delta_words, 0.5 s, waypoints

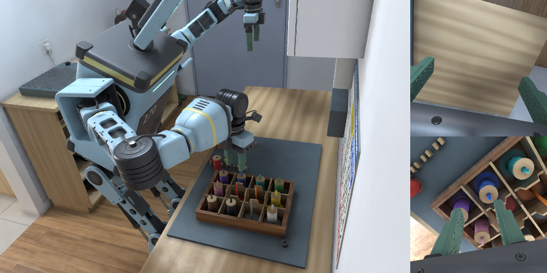R 33 639 808, 1 100 -1, 70 -1 -71, 40. L 152 442 1326, 0 100 0, 33 0 94, 110. Base. Camera 751, -5 55 83, 100 9 0

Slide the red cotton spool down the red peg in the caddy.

R left 56 down 22 away 102 ccw 3 L right 0
